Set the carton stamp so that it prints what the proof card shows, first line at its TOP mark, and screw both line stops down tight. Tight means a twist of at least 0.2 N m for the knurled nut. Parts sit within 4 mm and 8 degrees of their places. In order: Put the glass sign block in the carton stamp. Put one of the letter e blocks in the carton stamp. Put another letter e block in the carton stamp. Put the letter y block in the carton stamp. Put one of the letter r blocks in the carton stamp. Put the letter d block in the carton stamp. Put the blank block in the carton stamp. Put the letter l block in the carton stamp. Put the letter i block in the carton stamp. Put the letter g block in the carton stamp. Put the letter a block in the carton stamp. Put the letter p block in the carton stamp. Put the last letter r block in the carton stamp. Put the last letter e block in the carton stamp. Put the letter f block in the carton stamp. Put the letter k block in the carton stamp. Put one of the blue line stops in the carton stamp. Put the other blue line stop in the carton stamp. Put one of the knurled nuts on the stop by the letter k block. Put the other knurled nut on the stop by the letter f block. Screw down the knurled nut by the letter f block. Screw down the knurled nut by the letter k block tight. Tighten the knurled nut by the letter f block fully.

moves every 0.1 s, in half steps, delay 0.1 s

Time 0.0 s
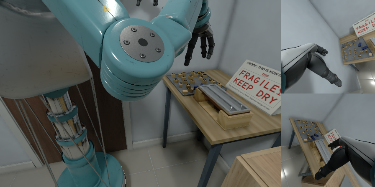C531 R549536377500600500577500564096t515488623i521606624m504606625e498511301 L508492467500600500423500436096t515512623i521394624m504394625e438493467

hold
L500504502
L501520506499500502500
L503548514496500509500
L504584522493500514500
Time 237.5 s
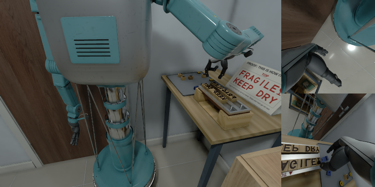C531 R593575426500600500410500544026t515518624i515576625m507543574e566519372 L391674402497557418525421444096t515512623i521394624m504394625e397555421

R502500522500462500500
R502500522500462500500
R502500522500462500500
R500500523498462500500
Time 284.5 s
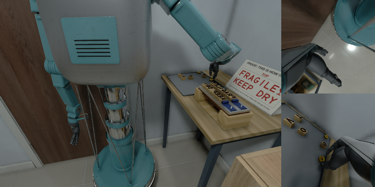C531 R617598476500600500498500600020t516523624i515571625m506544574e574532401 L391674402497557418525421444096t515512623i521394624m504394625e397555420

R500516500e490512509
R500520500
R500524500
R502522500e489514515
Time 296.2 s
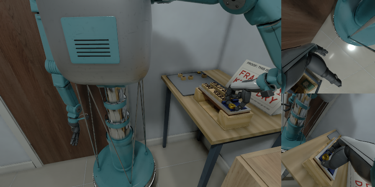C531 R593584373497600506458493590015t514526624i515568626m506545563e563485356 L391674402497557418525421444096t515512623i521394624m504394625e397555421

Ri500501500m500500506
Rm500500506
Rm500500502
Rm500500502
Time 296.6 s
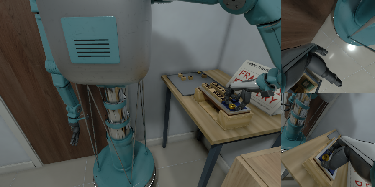C531 R593584373497600506458493590018t514525624i515570625m506544571e563485356 L391674402497557418525421444096t515512623i521394624m504394625e397555421

Rt501499500m500500502
hold
R500498500
R500490500m500500501e505486503
R500482500
R500474500
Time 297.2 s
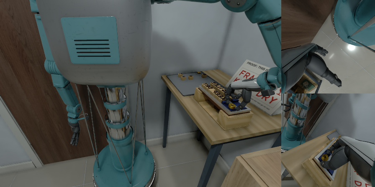C531 R593583373497600506457493590018t515524624i515570625m507544574e563484357 L391674401497557418525421444096t515512623i521394624m504394625e397555420

R499468502e502462501
R498460509495500497500 Le500500502
R499456521488500495500e504430509
R501464551491500496500 Le499500494
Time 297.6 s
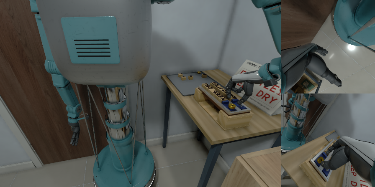C531 R593575374498600503457496590018t515524624i515570625m507544574e563476357 L391674402497557418525421444096t515512623i521394624m504394625e397555421

R502476582e509462512
R504482596500500500500
R504482594
R502484586e516488514
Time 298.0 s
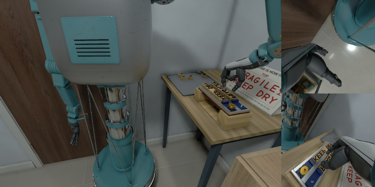C531 R593570391499600500457500590018t515524624i515570625m507544574e566466360 L391674402497557418525421444096t515512623i521394624m504394625e398555421

R501486576 Le497500488
R500490558
R500492539
R501496520
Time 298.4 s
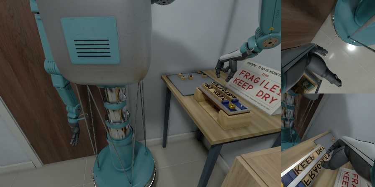C531 R593567406499600500457500590018t515524624i515570625m507544574e569464364 L391674401497557418525421444096t515512623i521394624m504394625e397555420

hold
R500500500
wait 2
R500500500498498499500
R504496501496498499500e503498503
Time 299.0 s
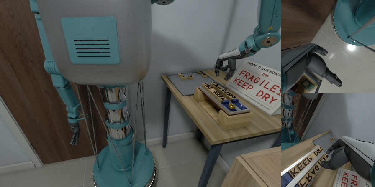C531 R593567407499600500457500590018t515524624i515570625m507544574e570463364 L391674402497557418525421444096t515512623i521394624m504394625e397555420

R511494501492498500500
R515492502488498501500e512490514
R519488503484496500500
R522486507479496499500e521482526
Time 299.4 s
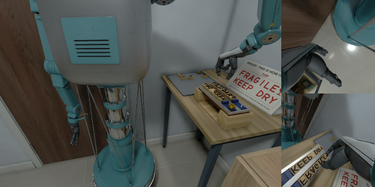C531 R595566407499600494456505590018t515524624i515570625m507544574e572462366 L391674402497557418525421444096t515512623i521394624m504394625e397555420

R527484510475496498500e524482531
R531484515472496497500e528480538
R534484520469496493500e533478547
R536484528469496491500e534480553 Le500500494
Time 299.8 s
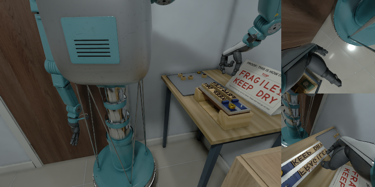C531 R601562408501597477453521586018t515524624i515570625m507544574e577458373 L391674402497557418525421444096t515512623i521394624m504394625e397555421

R536486534468498490500e534484559
R536490542467500486500e535488563 Le499500494
R536494551468502481500e536494567
R532500562472504478500
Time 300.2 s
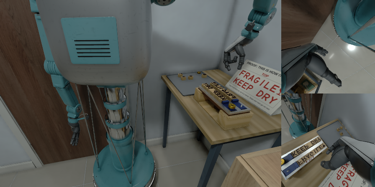C531 R609559415509589455454544577018t515524624i515570625m507544574e584454385 L391674402497557418525421444096t515512623i521394624m504394625e397555419

R527508572478506477500
R518516580483508475500
R510522586489510474500
R501530593497512472500
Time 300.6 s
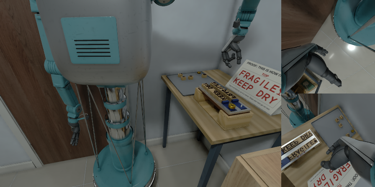C531 R615560429520577439466564569018t515524624i515570625m507544574e592456401 L391674401497557418525421444096t515512623i521394624m504394625e397555420

R494536597503514472500e521540559
R484542597511518477500e518544555 Le500500500
R475544595517522479500e516548547
R471544594524526481500e512552538 Le501498506
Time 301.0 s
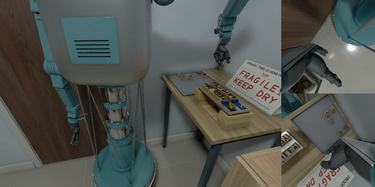C531 R614568449528573437486568572018t515524624i515570625m507544574e596465414 L391674401497557418525421444096t515512623i521394624m504394625e397555419

R468544591529528486500
R464542586532532490500e505556521
R465536581535534493500
R468534570536536497500
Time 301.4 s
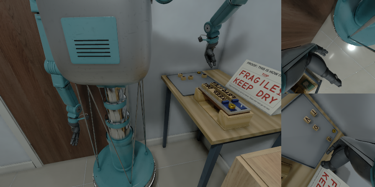C531 R607577469524581447510553585018t515524624i515570625m507544574e598477420 L391674402497557418525421444096t515512623i521394624m504394625e397555420

R474524567539538498500
R480520557537538501500e497546495
R486514549536536503500 Le501500504
R493512539534536504500e494540485
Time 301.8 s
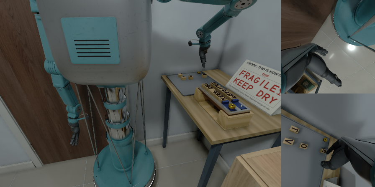C531 R601583484512593465534529589018t515524624i515570625m507544574e598488421 L391674401497557418525421444096t515512623i521394624m504394625e398555421

R497504536532534504500e494538483 Le498500490
R504502524528532503500
R507500519526528504500e494526483
R506498517521524503500
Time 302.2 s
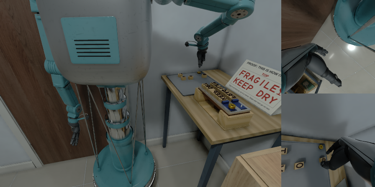C531 R600585492503599485556511582018t515524624i515570625m507544574e597495418 L391674401497557418525421444096t515512623i521394624m504394625e397555420

R509498510517520502500
R508498508513514501500
R505498503509510502500
hold
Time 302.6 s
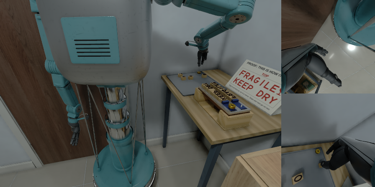C531 R602584495500600498567501574018t515524624i515570625m507544574e596499415 L391674402497557418525421444096t515512623i521394624m504394625e397555421

R500500500502502500500
hold
hold
R504508509
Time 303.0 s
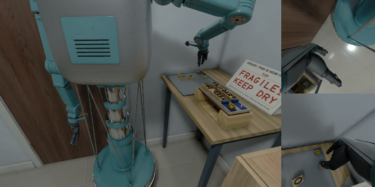C531 R602584495500600500569500572018t515524624i515570625m507544574e596500414 L391674402497557418525421444096t515512623i521394624m504394625e397555421

R509516518500502500500
R511524528500504500500
R513530534500504500500
R514532538500504500500
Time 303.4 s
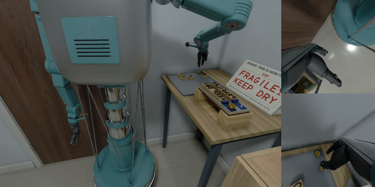C531 R603587499500600500570500571018t515524624i515570625m507544574e594507415 L391674402497557418525421444096t515512623i521394624m504394625e397555421

R513532536500504498500
R509534529
R505534519502502500500
R502528510
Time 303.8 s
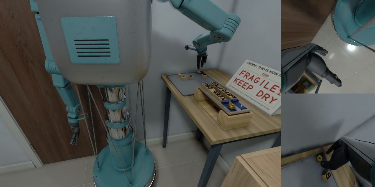C531 R606594506500600500572500569018t515524624i515570625m507544574e588518421 L391674402497557418525421444096t515512623i521394624m504394625e397555421

R500520502
R502512500
R500504500
hold
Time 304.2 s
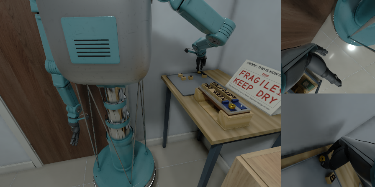C531 R606599507500600500573500569018t515524624i515570625m507544574e586522423 L391674402497557418525421444096t515512623i521394624m504394625e397555421

hold
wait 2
R502506500
R502512501
R500518502
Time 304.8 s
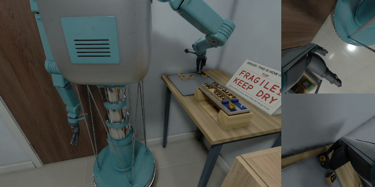C531 R607600507500600501573500569018t515524624i515570625m507544574e586522423 L391674402497557418525421444096t515512623i521394624m504394625e397555421

R499520502
R500520500
R500516500
R500512498
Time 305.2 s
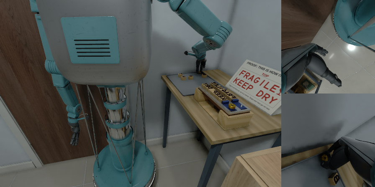C531 R607604508500600501573500569018t515524624i515570625m507544574e584525424 L391674402497557418525421444096t515512623i521394624m504394625e397555421

hold
R502502500
hold
R500500500
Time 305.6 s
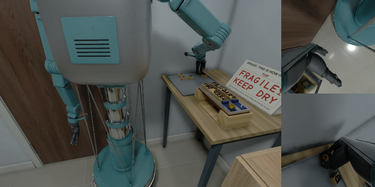C531 R607605507500600501573500569018t515524624i515570625m507544574e583525424 L391674402497557418525421444096t515512623i521394624m504394625e397555421

hold
Rt500502500i500497500
Rt500504500i500495500
Rt500504500i500494500
Rt500504500i500494500
Rt500504500i501494500
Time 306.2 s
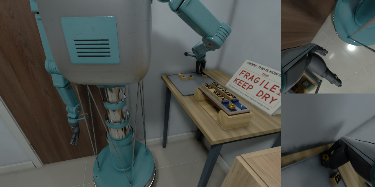C531 R607605507500600501573500569013t515527624i515565626m507544574e583525424 L391674402497557418525421444096t515512623i521394624m504394625e397555421

Rt500502500i501496499
Rt500507498i501491497m500500498
Rt501514496i502486495m500500497
Rt501516495i502486495
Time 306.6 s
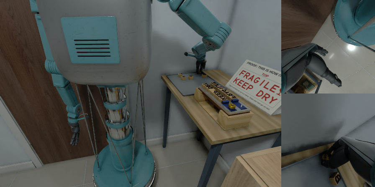C531 R607605507500600501573500569011t515527624i515563625m507544573e583525424 L391674402497557418525421444096t515512623i521394624m504394625e397555421

Rt501517495i502485495m500500497
Rt501511497i502490497m500500497
Rt501506499i501494499m500500497
Rm500500497
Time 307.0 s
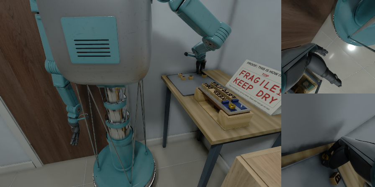C531 R607605507500600501573500569010t515528624i515562625m507544569e583525424 L391674402497557418525421444096t515512623i521394624m504394625e397555421

Rm500500497
R500494500i501493498m500500497
R498488500
R498482499m500501497
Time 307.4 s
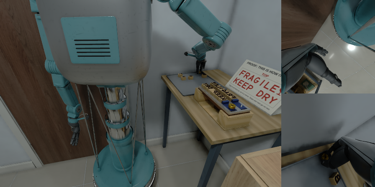C531 R607604507500600501573500569011t516528624i515563626m507544566e584525424 L391674402497557418525421444096t515512623i521394624m504394625e397555421

R499478496
R499462494
R495446489
R488444476498498500500
